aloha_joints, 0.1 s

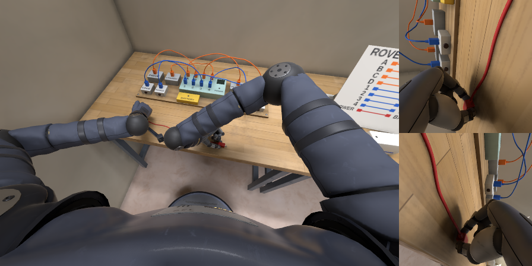R joints 87 -8 -121 100 71 -115 110, 384 -55 774, -18 -69 -71, 97 -25 -1, 3, tips 15 34 124, 16 60 125, 6 44 70, -10 40 62, -21 40 55. L joints 52 59 -83 123 3 -86 42, 492 323 773, 20 68 -70, -96 28 0, 3, tips 15 -34 124, 16 -60 126, 7 -44 69, -10 -40 61, -21 -39 55. Torso joints 604. Base. Camera 117 5 1299, 51 4 -86, 8 -100 0
[0.903, 1.036, -1.454, 2.154, 0.057, -1.505, 0.726, 0.03, 0.015, -0.034, 0.124, 0.016, -0.060, 0.126, 0.007, -0.044, 0.069, -0.010, -0.040, 0.061, -0.021, -0.039, 0.055, 1.522, -0.137, -2.111, 1.749, 1.239, -2.010, 1.922, 0.03, 0.015, 0.034, 0.124, 0.016, 0.060, 0.125, 0.006, 0.044, 0.070, -0.010, 0.040, 0.062, -0.021, 0.040, 0.055, 0.604, 0.000, 0.000, 0.000]

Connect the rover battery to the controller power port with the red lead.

[0.903, 1.036, -1.455, 2.153, 0.059, -1.504, 0.726, 0.00, 0.016, -0.045, 0.122, 0.017, -0.049, 0.123, 0.007, -0.044, 0.066, -0.010, -0.040, 0.059, -0.021, -0.039, 0.054, 1.522, -0.138, -2.111, 1.748, 1.239, -2.010, 1.922, 0.00, 0.016, 0.046, 0.121, 0.017, 0.050, 0.122, 0.006, 0.044, 0.067, -0.010, 0.040, 0.059, -0.021, 0.040, 0.053, 0.604, 0.000, 0.000, 0.000]
